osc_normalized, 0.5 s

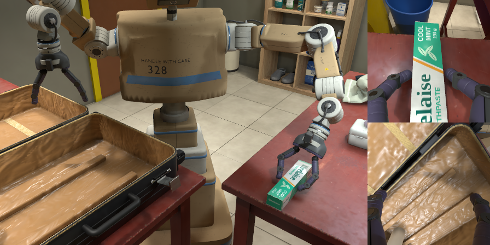R 370 -361 237, 0 0 -100, 0 100 0, 126, tips 0 -74 146, 0 74 147. L 574 301 32, 40 -56 -73, -69 -70 16, 51, tips 0 34 146, 0 -34 146. Camera 1359 -72 689, -87 7 -49, 9 100 -1

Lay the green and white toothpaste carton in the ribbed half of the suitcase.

[0.000, 0.000, 0.000, 0.000, 0.000, 0.000, -1.00, 0.000, 0.000, 0.000, 0.000, 0.000, 0.000, 0.000, -0.001, 0.004, 0.000, 0.000, 0.000, 0.36, 0.000, -0.041, -0.005, 0.000, 0.027, -0.005]
